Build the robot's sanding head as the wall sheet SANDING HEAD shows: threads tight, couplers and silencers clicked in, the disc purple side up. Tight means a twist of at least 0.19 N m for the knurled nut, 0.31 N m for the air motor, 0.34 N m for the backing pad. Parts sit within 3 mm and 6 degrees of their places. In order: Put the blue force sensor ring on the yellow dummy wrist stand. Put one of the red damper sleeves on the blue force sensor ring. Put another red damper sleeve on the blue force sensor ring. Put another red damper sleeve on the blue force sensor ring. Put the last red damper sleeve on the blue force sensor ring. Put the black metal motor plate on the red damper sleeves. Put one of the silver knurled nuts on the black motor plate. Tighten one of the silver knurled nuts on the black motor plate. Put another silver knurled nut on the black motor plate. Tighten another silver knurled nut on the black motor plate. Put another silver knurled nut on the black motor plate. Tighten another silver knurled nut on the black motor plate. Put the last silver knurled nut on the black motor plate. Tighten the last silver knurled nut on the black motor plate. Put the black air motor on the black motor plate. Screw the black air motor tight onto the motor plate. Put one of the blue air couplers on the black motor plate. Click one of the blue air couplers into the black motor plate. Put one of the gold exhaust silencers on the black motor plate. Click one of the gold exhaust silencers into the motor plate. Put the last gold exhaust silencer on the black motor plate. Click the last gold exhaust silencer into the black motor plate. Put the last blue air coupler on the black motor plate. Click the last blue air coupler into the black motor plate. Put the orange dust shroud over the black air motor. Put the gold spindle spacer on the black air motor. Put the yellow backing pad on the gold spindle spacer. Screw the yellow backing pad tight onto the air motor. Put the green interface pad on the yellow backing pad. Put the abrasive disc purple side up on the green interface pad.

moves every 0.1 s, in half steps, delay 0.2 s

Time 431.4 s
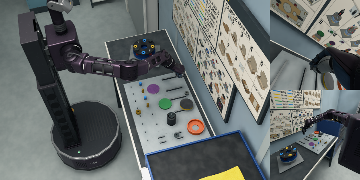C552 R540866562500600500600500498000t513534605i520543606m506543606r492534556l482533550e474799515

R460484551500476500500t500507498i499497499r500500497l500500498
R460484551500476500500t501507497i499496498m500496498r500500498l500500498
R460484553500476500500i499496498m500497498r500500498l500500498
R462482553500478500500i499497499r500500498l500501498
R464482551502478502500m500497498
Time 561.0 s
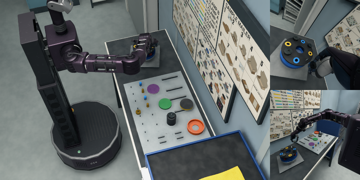C552 R502858612497600501539500592011t513524604i513556605m506538552r491536547l482535542e477799528

R498514524
R497510516
R497506512500500498500
hold
hold
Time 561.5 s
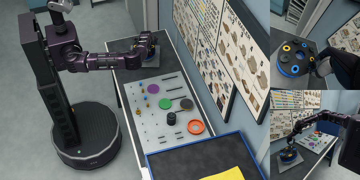C552 R501862619497600502538500593011t513524604i513556605m506538552r491536547l482535542e478800534

hold
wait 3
R498498500
hold
hold
hold
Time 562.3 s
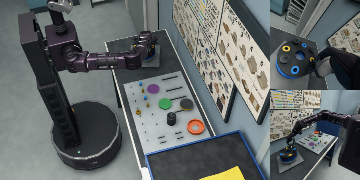C552 R502862619497600502538499593011t513524604i513556605m506538552r491536547l482535542e478800534

R498500502
R498500502498500500500
R498502502
R498504502498500500500
R498504502
R498504502
hold
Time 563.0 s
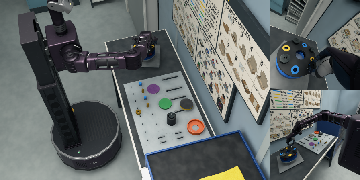C552 R502863619497600501538500593011t513524604i513556605m506538552r491536547l482535542e478801535

hold
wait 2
R498500500
R500502500
hold
R498502502
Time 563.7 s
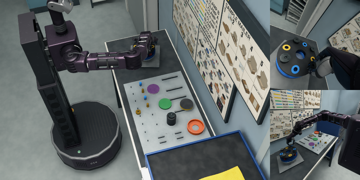C552 R502864619497600501538500593011t513524604i513556605m506538552r491536547l482535542e478801535

R498504502t501509498i501491498
hold
R498502502
hold
hold
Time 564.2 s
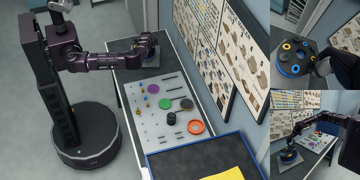C552 R502865619497600501538500593009t513525604i514555605m506538552r491536546l482535543e478802535

hold
hold
R498500502
R498502502
R496504502
R496504502
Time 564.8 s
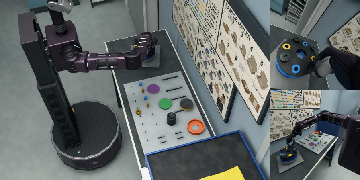C552 R502865619497600501538500593009t513525604i514554605m506538552r491536546l482535543e478802535

R498504502
R498504502
hold
hold
R498502502
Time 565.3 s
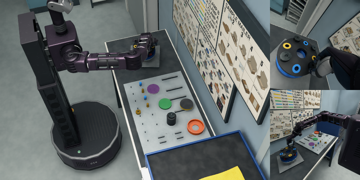C552 R502866619497600501538500593009t513525604i514554605m506538552r491536546l482535543e478803535

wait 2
R496500500498512498500
R496500502498524496500
R496500502498534496500
R498500502498540498500
R498500500498558500500
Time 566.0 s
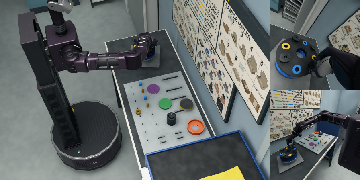C552 R502866619499600500548500588009t512525604i514554605m506538552r491536546l482535543e478801536

R498500500500574500500
R498500500500582498500
R496500502500584500500
R496502502500584500500e494478570
R498502502500586500500e487448587
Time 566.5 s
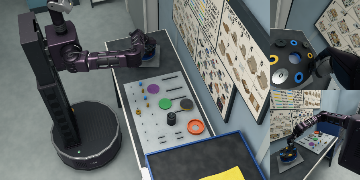C552 R501866619499600500584500554009t513525604i514554605m506538552r491536546l482535543e479803540

R498500500498584500500e478436597
R498500500498584500500e472442598
R498500500498584500500e464456597
R498500500498584500500e467482584
R498500500500586500500e463492581
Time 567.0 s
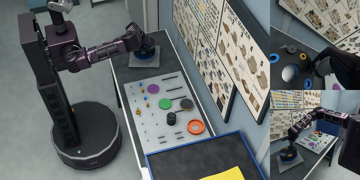C552 R501866618499600501597501476009t512525604i514554605m506538552r491536546l482535543e473790566

R498500498500582500500t502510497e457490581
R498500500498568500500e456492571
R498500500498548500500e465498553
R498500500500526500500e482500529
hold
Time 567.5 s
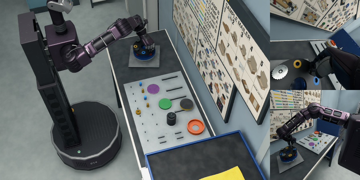C552 R500866618500600500561500421009t513524604i514553605m506538552r491536546l482535543e464788584

R498500498500502500500
hold
hold
Rt502510498i500495499m500500501
Rt502501501i500505502m500497509r500500501
Rt501485502i501518502m499505533r500499503l500500501
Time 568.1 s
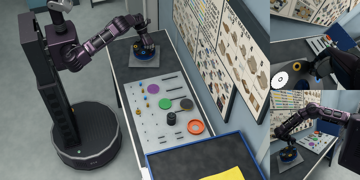C552 R500866618500600500555500416010t513524604i514554605m506538553r491536546l482535543e463788585

Rt500471500i505529500m499534549r500498505l500499504
Rt499472498i506527497m500548540r500498506l501498505
Rt499481497i503514498m501542518r500499506l500498505
Rt500490498i502506499l500499504
Ri501503500m500512500
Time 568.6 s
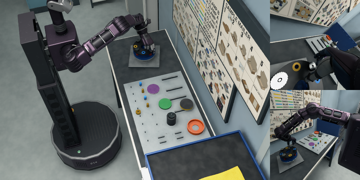C552 R500866618500600500555500416069t513496605i519584605m505571605r491534552l482533547e463789585

Ri501502499m500507499
R498498502500490500500t500504501i500498500m500499499
R500498502500474500500t500509503i500496501m500494500r500500499l500501499e512494479
R500498502500450500500t500509501i500497500m500495500r500500501l500501500e526494458
R500500502500428500500t500505500i501500499m500495500e537500435
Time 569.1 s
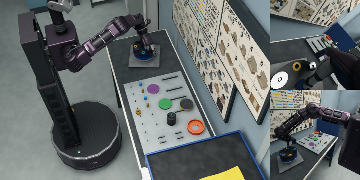C552 R500867618500600500559500419081t513492604i519584606m505586605r491534555l482533550e464788584

R500500502500414500500t500509500i501495499m500490500r500500501l500500501e545506419
R500500504502410500500t500507499m500495500e539504419
R500498504502410500500t499506499i500497498m500489500e528492426
R496500502502410500500t500507499i500495499m500495500e527504420
R496500500500410500500t500510500i500491500m500488500e530528406
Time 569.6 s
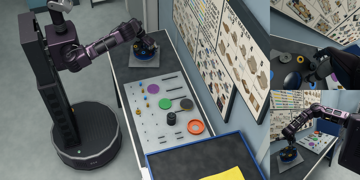C552 R501867619499600500596501473058t513505605i520575606m505576606r491534556l482533550e473788566

R498502500502410500500t500509500i500489500m500495500e526534406
R500500500502410500500t500503500i500496500m500495500e515518421
R498500500500410500500t500502500i500496500m500497500e505500438
R496502500500412500500t500503499i500497499m500496499r500500499l500500499e502492456
R496500500500416500500t500501500i500498500m500499500l500499500
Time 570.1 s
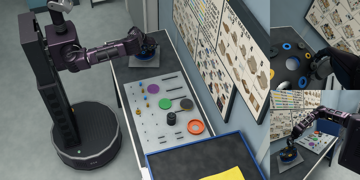C552 R501867619499600500586501550038t513514605i520565606m505565606r491534556l482533550e477792546

R500500500500424500500
R502500500502438500500e501508484
R502496502504454500500e506530478
R498498500502474500500
hold
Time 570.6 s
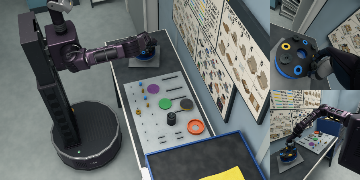C552 R501867619500600500538500592035t513516605i520563606m505563606r491534555l482532550e477792540

hold
Rt500503500i500496500m500497500
Rt500505500i500493500m500494500
Rt500505500i500493500
Rt500505500i500493500m500494500
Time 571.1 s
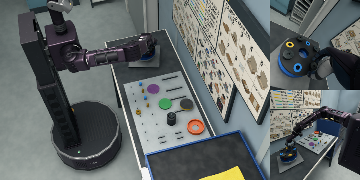C552 R501867619500600500531500595032t513517605i520561606m505561606r491534555l482532550e478793540

Rt500505500i500493500m500494500
Rt500505500i500497500m500494500
Rt500503499i499496499m500498499
Rt501510497i499493497m500496497r500500499l500501499
Rt501516495i498490497m500492496r500500497l501500498
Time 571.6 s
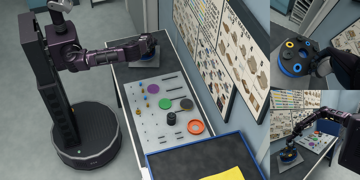C552 R501867619500600500531500595019t513523605i520553606m505555605r491534555l482533550e478793540

Rt501518494i498489496m500491496l501500498
Rr500500498l501500498
R498500500498512500500r500500498l500500498e500496504
R498500500498528500500r500500498l500500498e498494504
R498500500498548500500r500500498l500500498e500508500
R498500500500564500500e504522498
R500498500500576500500t503517495r500501498l500501498
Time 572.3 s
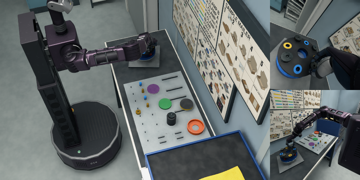C552 R501867619500600499543501590018t512523604i520553606m506555605r492534551l483533546e478792540

R500498500500582498500
R498498500500580498500
R498500500500580500500r500501498l500501499e496502550
R498500500500580500500e493494560
R498498500500580500500e490492567
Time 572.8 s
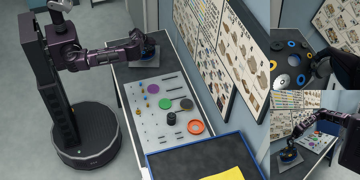C552 R501867619499600500593501538018t513523604i520553605m506554605r492535548l482534544e478797547

R498500500500580500500e484480575
R498500500498580500500e475470584
R498498500498578500500e469472584
R498498500498578500500e470486578
R498500500500580500500e464488577
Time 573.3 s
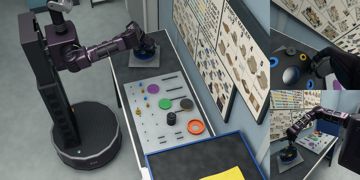C552 R501867619499600500595501469018t513523604i520552605m506554605r492535547l482535543e473791566

R498500498500580500500e457486581
R496498500498568498500e456490573
R498498500498552498500e463496557
R498498500500532500500e477500534
hold
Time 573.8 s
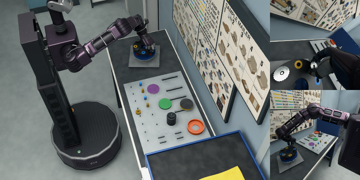C552 R501867619500600500563500422018t513523604i520552605m506554605r492535547l482535543e466789581

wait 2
Rt502512497i499494498m499495498r500501500
Rt500503500i500499500m500499500r500501500
Rt500498500i500501500m500501500r500499500
Rt500497500i500503500m501503500r500499500
Rt500494500i500508500m500506500r500499501l500500501
Rt500494500i500510500m500507500r500498502l500498502
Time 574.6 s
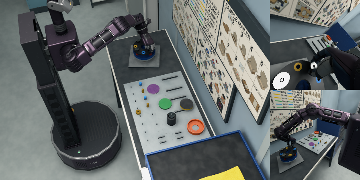C552 R501867619500600500555501416021t512521605i520553606m506555605r492536547l482535543e463789586

Rt500497500i500507500r500499505l500499504
Ri500502500r500500504
Rr500500503l500499503
Rr500500503l500500503
R498500500500494500500r500500503
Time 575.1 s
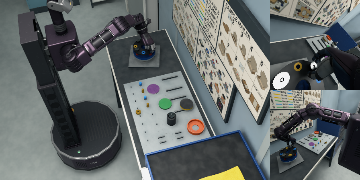C552 R501867619500600500555501416035t512516605i520563606m506563605r492534552l482533547e463789586

R498500500500480500500e509494485
R498498500500458500500e521492464
R498498500500434500500e535492441
R498498500500418500500e545500421
R498498500502412500500e543504415
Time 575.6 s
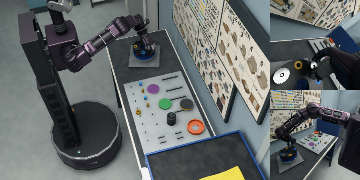C552 R501867619499600500571500429034t512516605i520562606m506563605r492534555l482533550e467788579

R498500502502410500500e531498420
R498500502502408500500e529506418
R496500502500410500500e532530404
R498500500500410500500e530540402
R500500498502410500500
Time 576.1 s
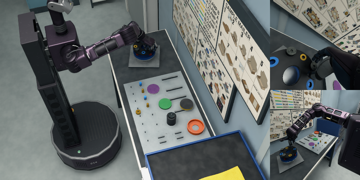C552 R501867619499600500600501500034t512516605i520562606m506563605r492534555l482533550e475790558

R498498498502410500500
R496500500500412500500
R496500500500416500500
R498500500500420502500
R502500500502432500500
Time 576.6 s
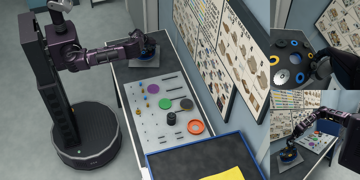C552 R501867619500600499570501571034t512516605i520562606m506563605r492534555l482533550e478792542

R504498504504448498500e501512490
R502498502502470500500
hold
hold
R496500502
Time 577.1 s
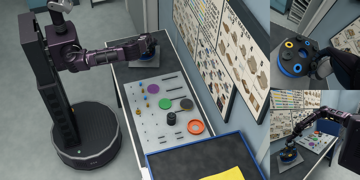C552 R501867619500600500533500595034t512516605i520562606m506563605r492534555l482533550e478793540

hold
hold
Rt500506500i500494500m500495500
hold
Rt500505500i499493500m500495500
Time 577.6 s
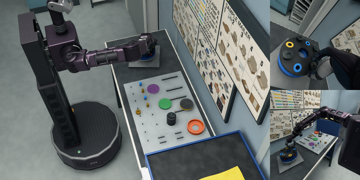C552 R501867619499600500532500595032t512517605i520561606m506562605r492534555l482533550e478793540

Rt500505500i499494500m500495500
Rt500505500i500494500m500495500
Rt500500499i500499499m500495500
R498500500500506500500t501504499i500496499m499498499
R498502500498520500500t501512497i499493498m499496498r500500498l501500499e500494504
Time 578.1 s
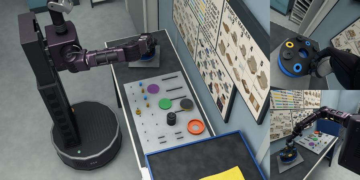C552 R501867619499600500532500595021t512522605i520555606m506555606r492534555l482533550e478793540

R496502500498540500500t502518495i498489497m499493497l501500498e502506500
R496502502498560500500t502519494i498488496m500492497r500500497e504522498
R500500502500574500500l500500498
R500500502500580498500t504517495r500500498l500500498
R500500502500582498500r500500498l500500498
